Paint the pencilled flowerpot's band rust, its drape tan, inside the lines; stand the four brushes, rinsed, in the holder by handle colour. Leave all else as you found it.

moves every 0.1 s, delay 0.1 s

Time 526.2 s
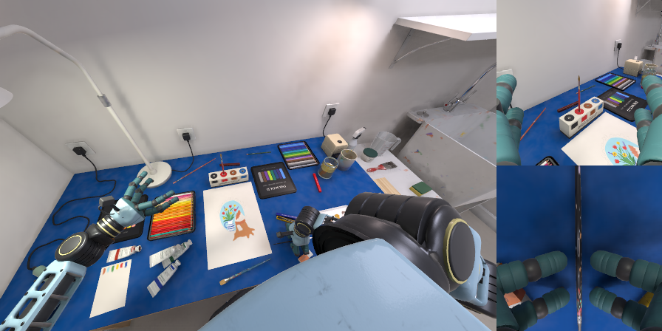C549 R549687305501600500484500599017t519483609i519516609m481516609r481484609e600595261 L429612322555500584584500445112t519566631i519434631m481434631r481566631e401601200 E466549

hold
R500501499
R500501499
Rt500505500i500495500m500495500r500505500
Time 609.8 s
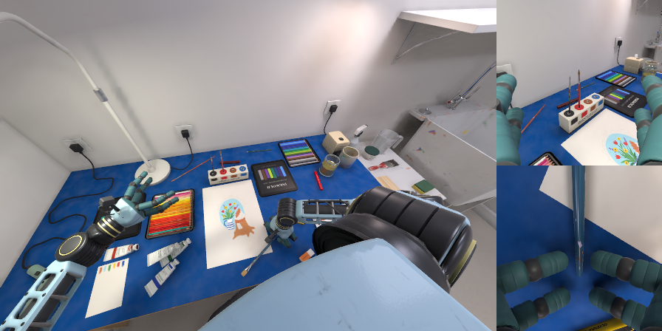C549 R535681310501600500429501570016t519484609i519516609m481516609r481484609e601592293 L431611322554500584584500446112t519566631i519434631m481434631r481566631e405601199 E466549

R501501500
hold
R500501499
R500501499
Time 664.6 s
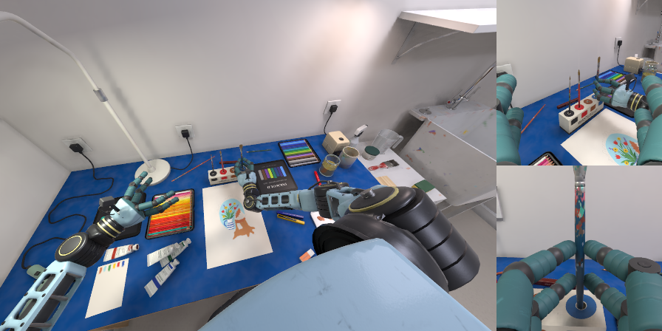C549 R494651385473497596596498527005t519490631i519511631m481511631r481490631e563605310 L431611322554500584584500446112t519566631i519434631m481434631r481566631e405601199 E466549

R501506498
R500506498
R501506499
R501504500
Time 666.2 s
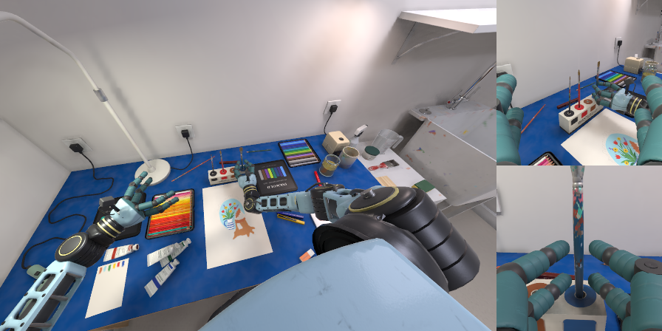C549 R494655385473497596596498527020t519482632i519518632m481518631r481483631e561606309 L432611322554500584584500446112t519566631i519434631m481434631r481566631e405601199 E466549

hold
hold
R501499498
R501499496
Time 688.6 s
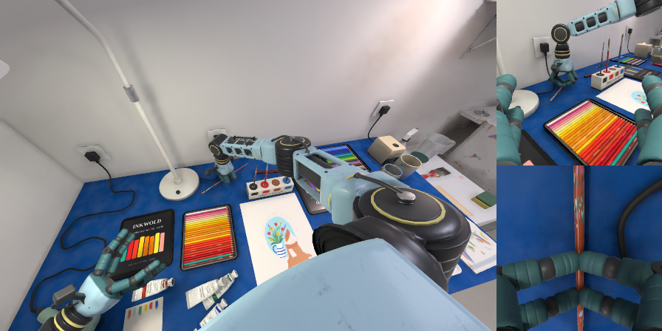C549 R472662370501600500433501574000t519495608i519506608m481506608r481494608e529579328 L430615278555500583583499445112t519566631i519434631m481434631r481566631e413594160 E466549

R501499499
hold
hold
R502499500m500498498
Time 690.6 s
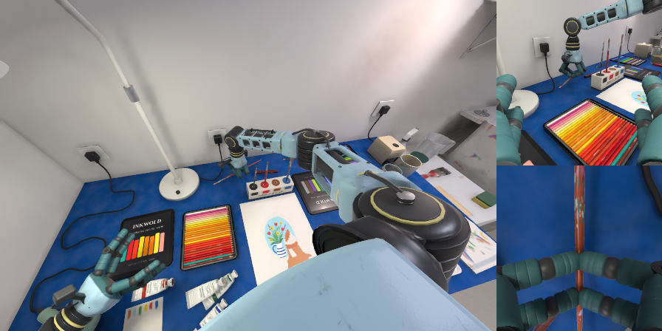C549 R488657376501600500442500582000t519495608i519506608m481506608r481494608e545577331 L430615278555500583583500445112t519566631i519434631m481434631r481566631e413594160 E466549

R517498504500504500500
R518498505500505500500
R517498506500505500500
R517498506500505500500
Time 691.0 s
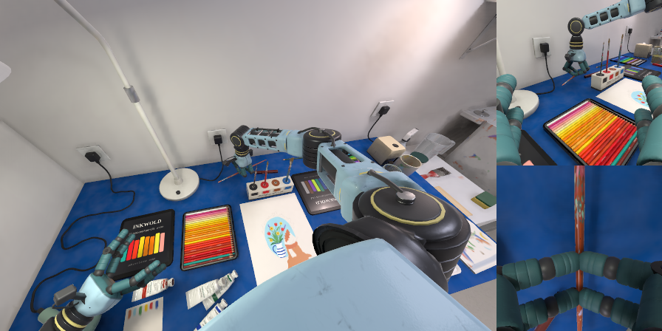C549 R493657377501600500447500585000t519495608i519506608m481506608r481494608e549575331 L430615278555500583583500445112t519566631i519434631m481434631r481566631e413594160 E466549

R517499506500504500500
R518499505500504500500
R519499505500504500500
R519499505500505500500
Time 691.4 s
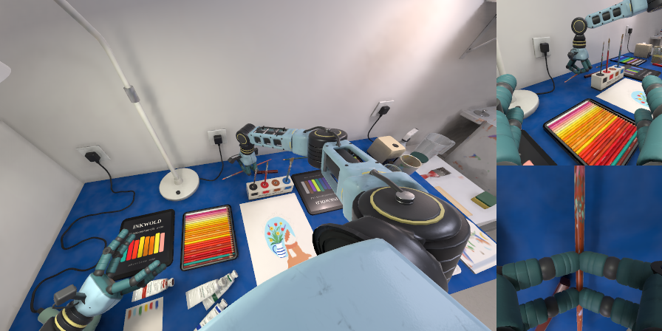C549 R499657380501600500451500587000t519495608i519506608m481506608r481494608e553575331 L430615278555500583583500445112t519566631i519434631m481434631r481566631e413594160 E466549

R519499506500505500500
R518499505500504500500
R518498505500504500500
R517498505500503500500
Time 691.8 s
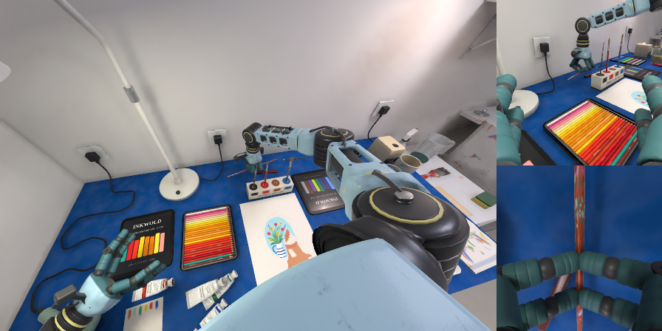C549 R505657382501600500456501590000t519495608i519506608m481506608r481494608e556575331 L430615278555500583583499445112t519566631i519434631m481434631r481566631e413594160 E466549

R517498505500503500500
R517499504500503500500
R517499503
R517500503500502500500
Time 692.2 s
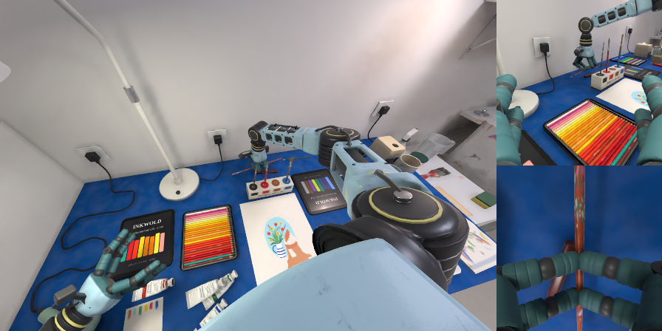C549 R511656383501600500459501591000t519495608i519506608m481506608r481494608e559574330 L430615278555500583583500445112t519566631i519434631m481434631r481566631e413594160 E466549

R518499504500502500500
R518499504
R518498504
R518499504500501500500
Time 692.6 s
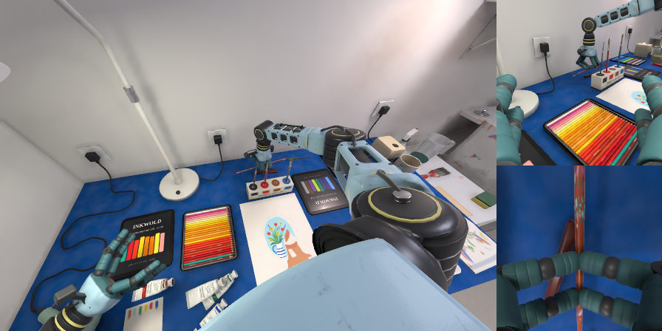C549 R517656385501600500461501592000t519495608i519506608m481506608r481494608e562574330 L430615278555500583583500445112t519566631i519434631m481434631r481566631e413594160 E466549

R517500504
R518501503500502500500
R518501503
R518500502
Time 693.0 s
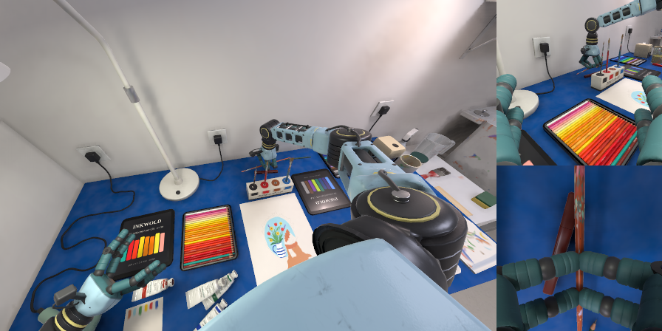C549 R522657387501600500462501593000t519495608i519506608m481506608r481494608e565573329 L430615279555500583583500445112t519566631i519434631m481434631r481566631e413594160 E466549

R518499502501501500500
R518499503
R518499503500501500500
R518500504500501500500
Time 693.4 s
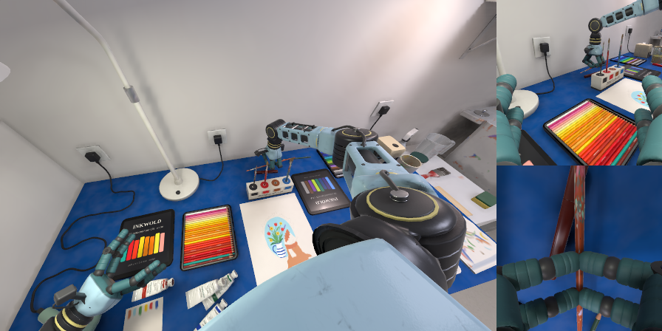C549 R528657388501600500463500593000t519495608i519506608m481506608r481494608e568573328 L430615278555500583583500445112t519566631i519434631m481434631r481566631e413594160 E466549

R518500504
R518500504500502499500
R518499503
R519498503
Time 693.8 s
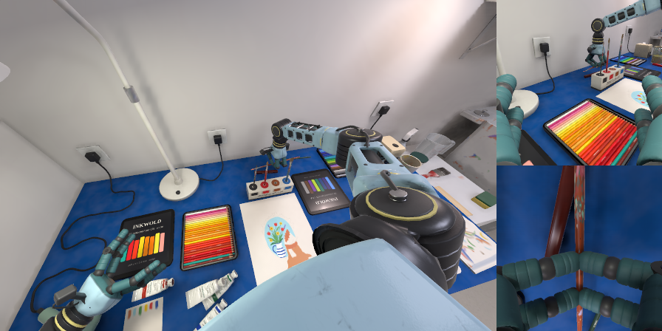C549 R534657389501600500464501593000t519495608i519506608m481506608r481494608e569573328 L430615278555500583583500445112t519566631i519434631m481434631r481566631e413594160 E466549

R519498503e506495499
R520498503
R518498502500501500500
R513499501
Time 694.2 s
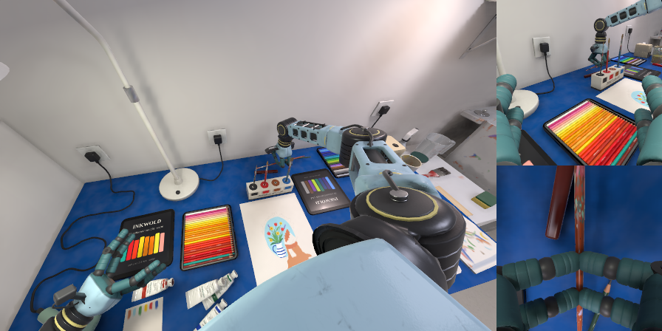C549 R541656391502600500465501594000t519495608i519506608m481506608r481494608e572571327 L430615279555500583583500445112t519566631i519434631m481434631r481566631e413594160 E466549

hold
hold
R500499499
hold
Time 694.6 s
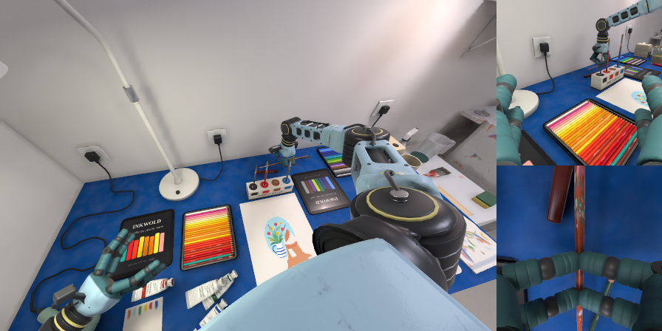C549 R543656391501600499466501594000t519495608i519506608m481506608r481494608e572571327 L430615279555500583583500445112t519566631i519434631m481434631r481566631e413594160 E466549

hold
hold
hold
R499499499
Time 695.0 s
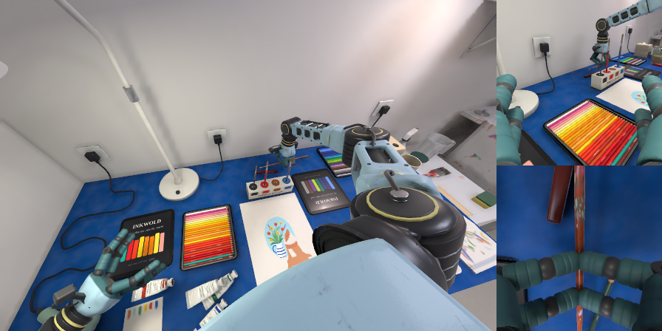C549 R543656391502600500466501594000t519495608i519506608m481506608r481494608e572571327 L430615279555500583583500445112t519566631i519434631m481434631r481566631e413594160 E466549

hold
hold
hold
R506499499
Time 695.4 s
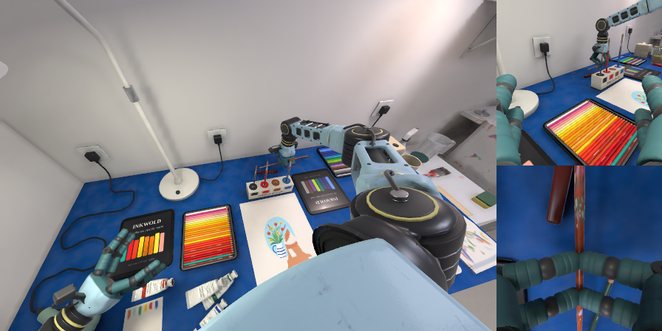C549 R543656391502600500466501594000t519495608i519506608m481506608r481494608e572571327 L430615279555500583583500445112t519566631i519434631m481434631r481566631e413594160 E466549

R511499500i500497497m500499499r500502498
R516499500
R517499500
R517499501501501500500
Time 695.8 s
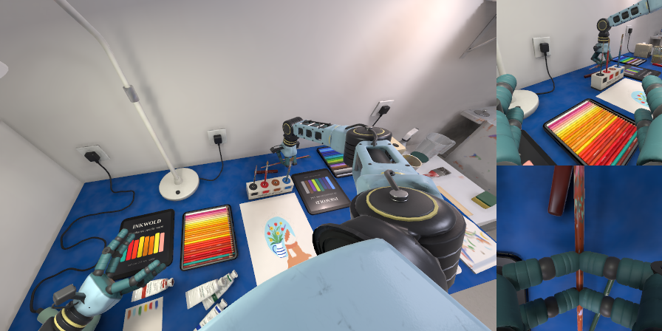C549 R546656391501600499466501594000t519495608i519506608m481506608r481494608e574570326 L430615278555500583583500445112t519566631i519434631m481434631r481566631e413594160 E466549

R517500501
R517500501
R517500500
R517499499
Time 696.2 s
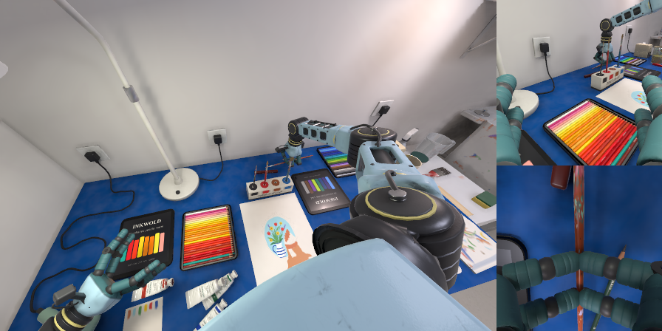C549 R552656392501600500467500594000t519495608i519506608m481506608r481494608e576570326 L430615279555500583583500445112t519566631i519434631m481434631r481566631e413594160 E466549

R517499499
R517499498
R517499498
R518499497
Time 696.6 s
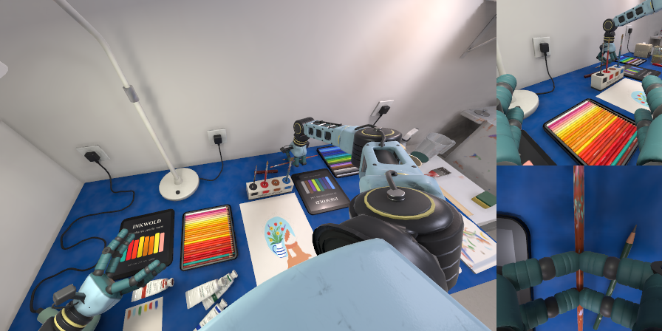C549 R558656392501600500467500594000t519495608i519506608m481506608r481494608e578570325 L430615279555500583583500445112t519566631i519434631m481434631r481566631e413594160 E466549

R518498496500499500500
R518499496500498500500
R519499496500497500500
R520499496500497500500r500501500
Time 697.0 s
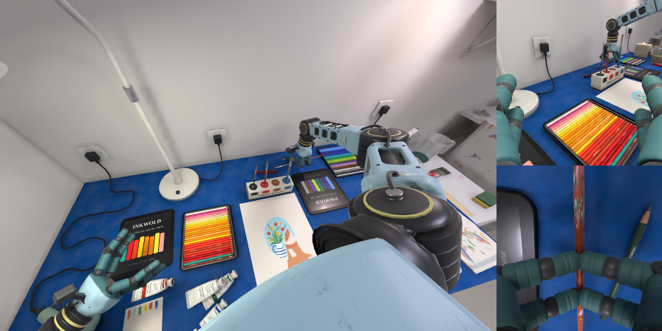C549 R564656391501600500465500594000t519495608i519506608m481506608r481494608e580569323 L430615279555500583583500445112t519566631i519434631m481434631r481566631e413594160 E466549

R521499495500496500500
R522499494500496500500
R521500493500495500500
R520499493500495500500
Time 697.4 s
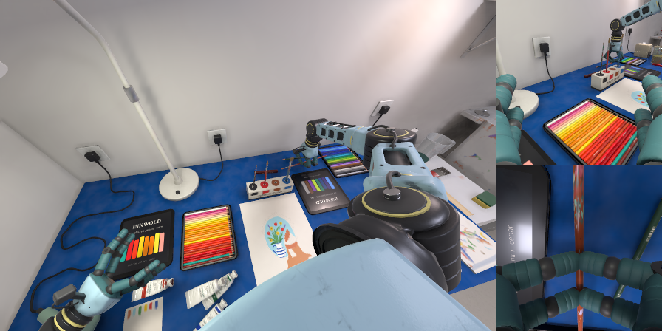C549 R571656389501600500461500592000t519495608i519506608m481506608r481494608e584568321 L430615279555500583583500445112t519566631i519434631m481434631r481566631e413594160 E466549

R520498493500494500500
R519498492500494500500
R518499491500494500500
R517500490500494500500
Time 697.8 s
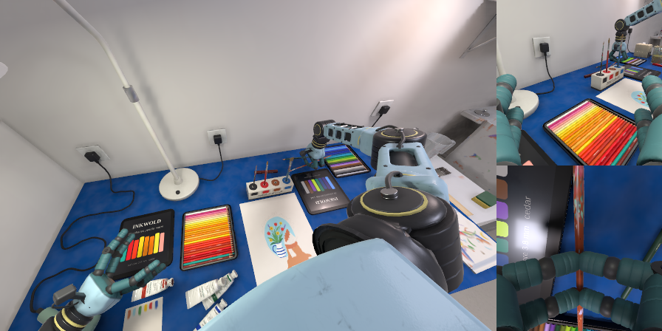C549 R577656387501600500455500589000t519495608i519506608m481506608r481494608e587566319 L430615279555500583583500445112t519566631i519434631m481434631r481566631e412594160 E466549

R517499490500494500500
R515498491500494500500
R513498491499494499500
R510499492499494500500
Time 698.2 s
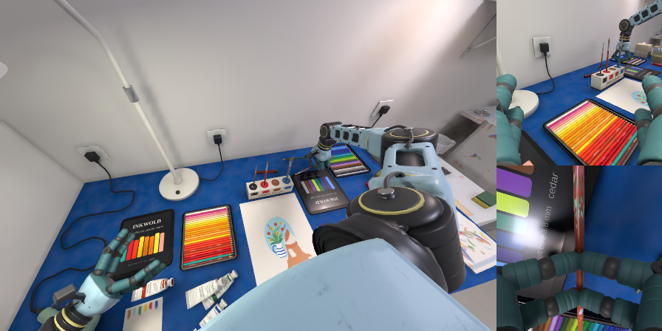C549 R583656385501600500449500586000t519495608i519506608m481506608r481494608e590565317 L430615279556500583583500444112t519566631i519434631m481434631r481566631e412594160 E466549

R508499492500494500500
R507500493500495500500
R506500493500495500500
R505499493500495500500
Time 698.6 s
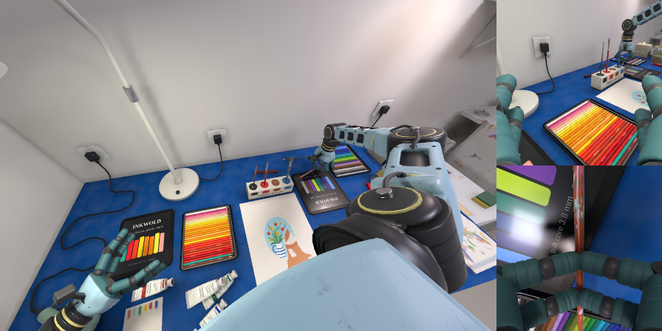C549 R586656382501600500443501582000t519495608i519506608m481506608r481494608e591563316 L430615279555500583583500445112t519566631i519434631m481434631r481566631e412594160 E466549

R505499493500495500500
R504499493500495500500
R503499493500495500500
R503498493500495500500m500498498
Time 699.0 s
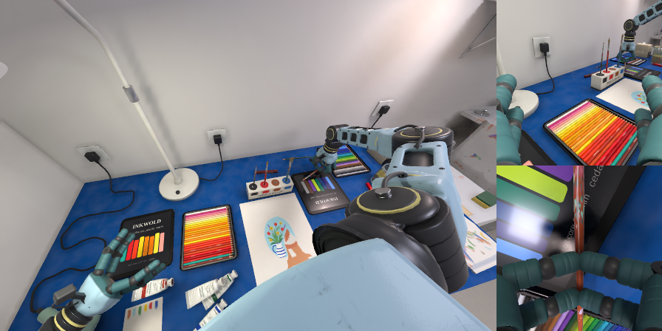C549 R587656380501600500439501579000t519495608i519506608m481506608r481494608e593562315 L430615279555500583583500445112t519566631i519434631m481434631r481566631e412594160 E466549

R503498493500495500500
R503499493500495500500
R503500494500495500500t500501500i500496497m500498500r500503498
R503500494500495500500
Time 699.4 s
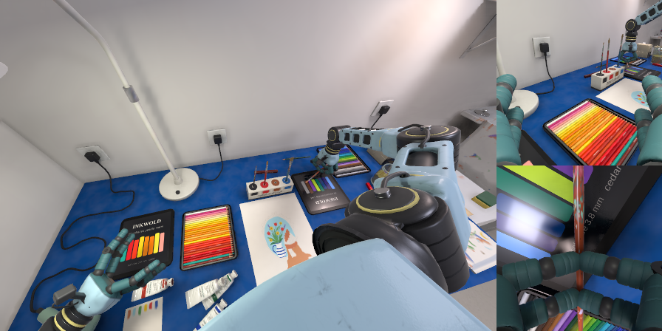C549 R588656378501600500434501575000t519495608i519506608m481505606r481494608e594561314 L430615279555500583583500445112t519566631i519434631m481434631r481566631e412594160 E466549

R502499495500494500500
R502499495500494500500
R502499495500494500500
R503500495500495500500
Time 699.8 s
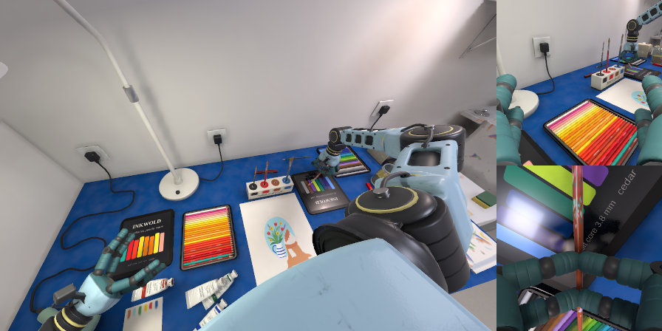C549 R589657377501600500429501571000t519494609i519505608m481504607r481495608e595560313 L430615279555500583583500445112t519566631i519434631m481434631r481566631e412594160 E466549

R503500495500495500500
R503500495500495500500
R503499495500495500500
R502499494500495500500
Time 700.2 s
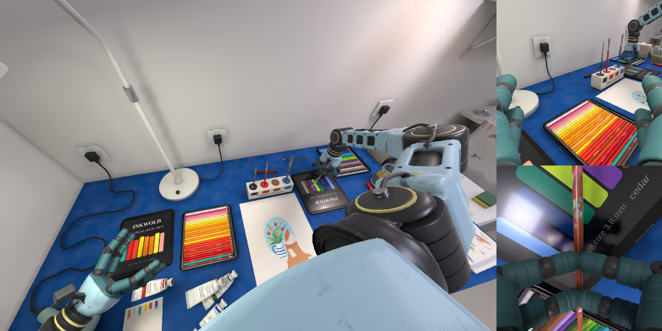C549 R590657376501600500425501566000t519494609i519505608m481504607r481495608e596559313 L430615279555500583583500445112t519566631i519434631m481434631r481566631e412594160 E466549

R502499494500495500500t500503498m500498499
R502499494500494500500
R502498494500494500500
R502499494500494500500
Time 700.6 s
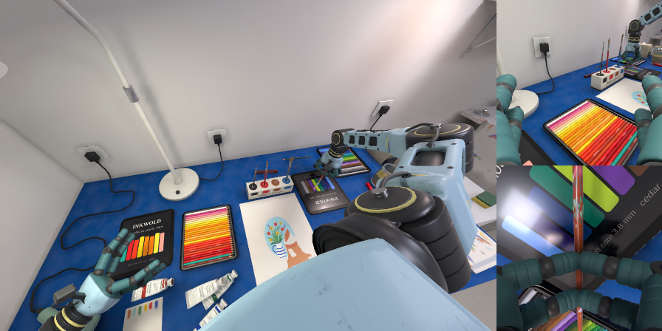C549 R591657374501600500421501561000t519494609i519506608m481504607r481495608e597558312 L430615279555500583583500445112t519566631i519434631m481434631r481566631e412594160 E466549

R502499494500495500500
R502500495500495500500
R501500495500494500500
R501499495500494500500
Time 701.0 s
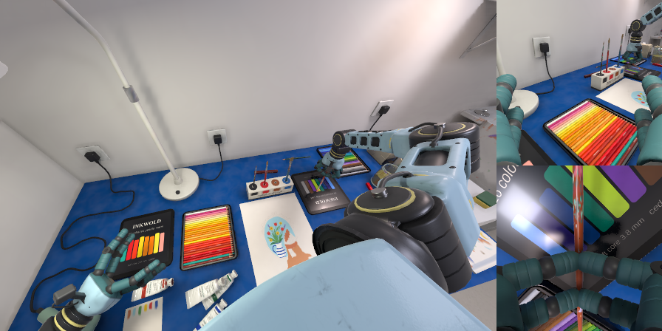C549 R592657373501600500417501556000t519494609i519506608m481504607r481495608e597557311 L430615279555500583583500445112t519566631i519434631m481434631r481566631e412594160 E466549

R501498495500494500500
R502498496500495500500
R502499496500495500500
hold
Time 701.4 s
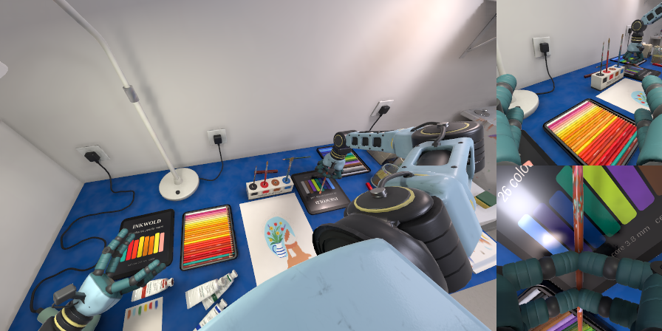C549 R592657372501600500414501550000t519494609i519506608m481504607r481495608e598556311 L430615279555500583583500445112t519566631i519434631m481434631r481566631e412594160 E466549

R500499497
hold
Ri500497498
hold
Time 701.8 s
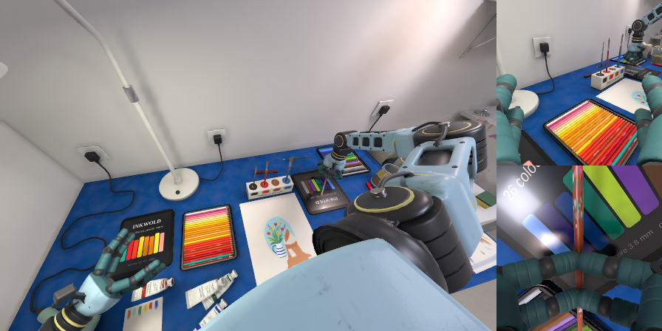C549 R592657371501600500413501549000t519494609i519506608m481504607r481495608e598556310 L430615279555500583583500445112t519566631i519434631m481434631r481566631e412594160 E466549

hold
R500499499501499500500
R500499498
R501499497501497500500
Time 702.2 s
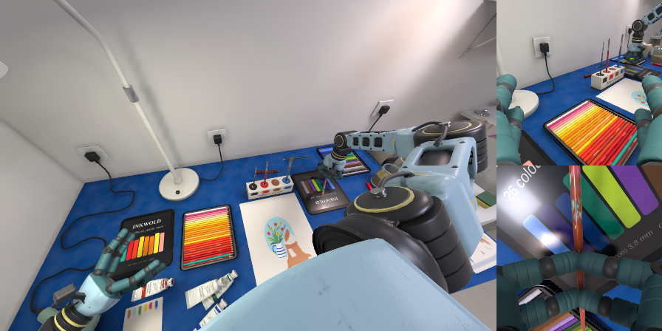C549 R592657371501600501412501548000t519494609i519506608m481504607r481495608e598556310 L430615279555500583583500445112t519566631i519434631m481434631r481566631e412594160 E466549

R501498496500496500500
R502498495500495500500
R502498494500495500500
R502499493500494500500
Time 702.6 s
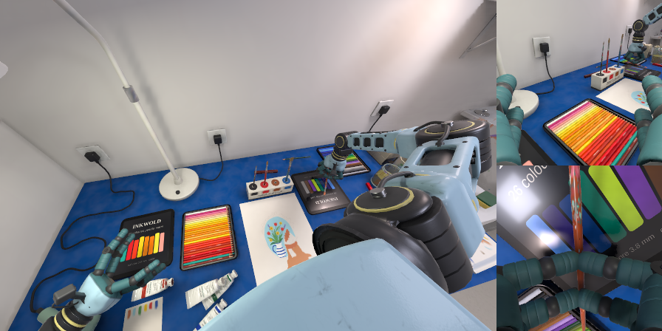C549 R593657370501600501410501544000t519494609i519506608m481504607r481495608e599555309 L430615279555500583583500445112t519566631i519434631m481434631r481566631e412594160 E466549

R502499493500494500500
R503499493500494500500
R503499493500494500500
R504499492500494500500i500498499
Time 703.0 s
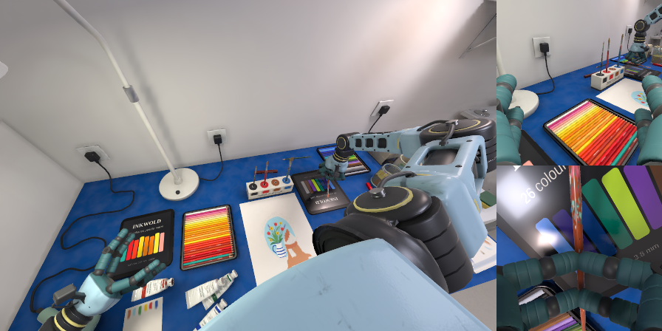C549 R594657368501600501407501538000t519494609i519506608m481504607r481495608e600553309 L430615279555500583583500445112t519566631i519434631m481434631r481566631e412594160 E466549

R504499492500494500500
R504499492500494500500
R503499492500494500500
R502499492500494500500
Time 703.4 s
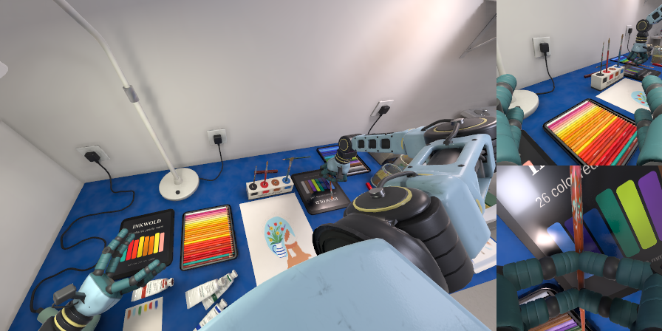C549 R595657366501600501405501531000t519495609i519506608m481504607r481495608e600552308 L430615279555500583583500445112t519566631i519434631m481434631r481566631e412594160 E466549

R502500493500494500500
R502500493501494500500
R502500492501494500500
R503499491500494500500
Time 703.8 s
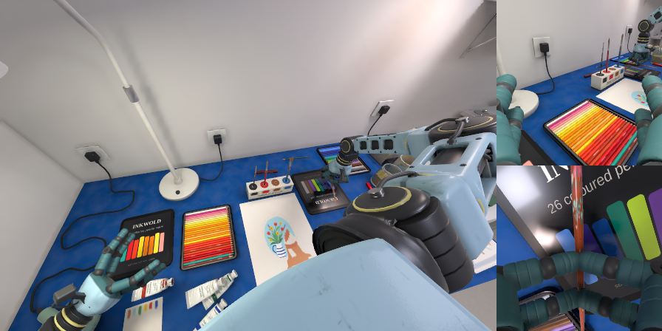C549 R596657364501600502403501525000t519495609i519506608m481504607r481495608e601550307 L430615279555500583583500445112t519566631i519434631m481434631r481566631e412594160 E466549

R503499491500494500500
R503499491500493500500
R502500492500494500500
R502500492500494500500
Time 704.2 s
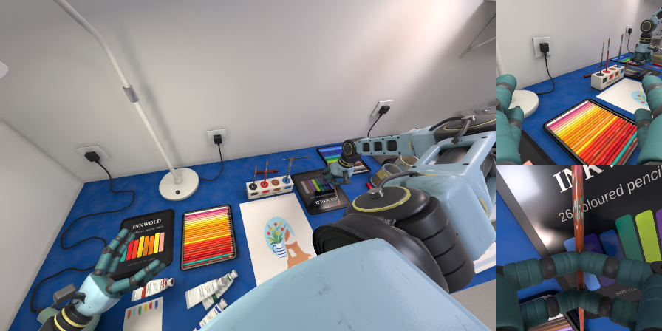C549 R597657361501600502401501517000t519495609i519506608m481504607r481495608e602549306 L430615279555500583583500445112t519566631i519434631m481434631r481566631e412594160 E466549

R502500492500494500500
R502500491500494500500
R503500490500494500500
R503500490500494500500
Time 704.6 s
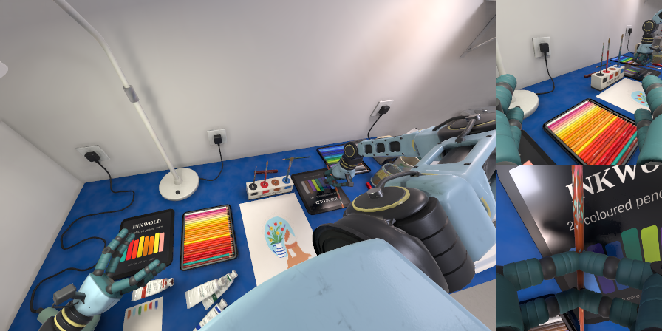C549 R597657359501600502401501510000t519495609i519506608m481504607r481495608e602547305 L430615279555500583583500445112t519566631i519434631m481434631r481566631e412594160 E466549

R503500491501493500500
R503499491501494500500
R503499491500494500500
R503499491500494500500
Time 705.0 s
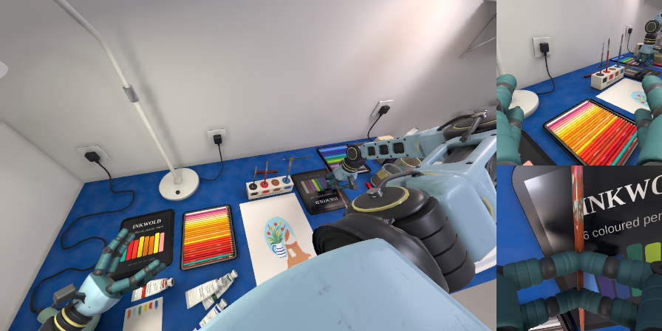C549 R599657356501600503400501503000t519495609i519506608m481504607r481495608e603546303 L430615279555500583583500445112t519566631i519434631m481434631r481566631e412594160 E466549

R504500491500494500500t500503497
R504500491500494500500
R503500491500494500500
R503500491501494500500t500501499i500497498
